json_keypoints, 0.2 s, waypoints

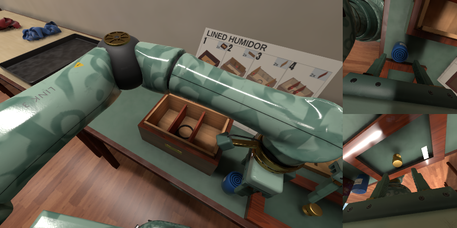R 260 -332 94, -33 23 -91, -58 -82 0, 56. L 295 -145 108, 0 0 -100, 94 -34 0, 66. Base. Camera 165 12 471, 63 11 -77, 17 -99 0
{"right": {"points": [300.1, -360.0, 203.4, 281.7, -301.1, 93.8, 238.1, -362.9, 93.9]}, "left": {"points": [295.5, -145.3, 227.9, 335.5, -159.6, 107.7, 254.6, -130.5, 108.1]}, "base": [0.0, 0.0, 0.000]}

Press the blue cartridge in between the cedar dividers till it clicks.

{"right": {"points": [300.1, -360.0, 203.4, 281.8, -301.0, 93.8, 238.1, -362.9, 94.0]}, "left": {"points": [295.6, -145.3, 228.0, 335.6, -159.6, 107.8, 254.6, -130.4, 108.2]}}
